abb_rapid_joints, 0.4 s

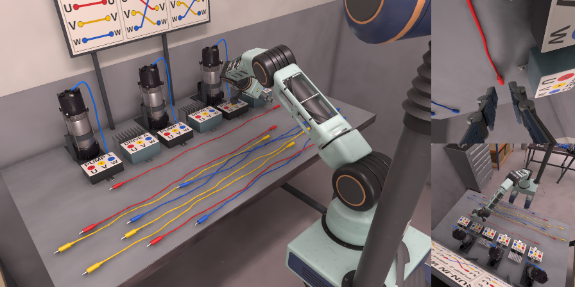R joints 5 58 -17 63 -41 55 -81, 655 -364 60, 1 -75 -66, 100 1 0, 24. Torso joints 244. Base. Camera -204 596 715, 65 -51 -56, -63 -77 -4
MoveAbsJ [5.4,57.7,-16.7,62.9,-41.3,54.8,-80.8], vmax, fine, tool0;
g_MoveTo 23.6;
Set_torso [244.0];
Set_base [0.0,0.0,0.0];

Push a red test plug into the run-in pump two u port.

MoveAbsJ [8.7,60.4,-16.7,60.6,-41.0,52.7,-81.5], vmax, fine, tool0;
Set_base [0.0,0.1,0.0];
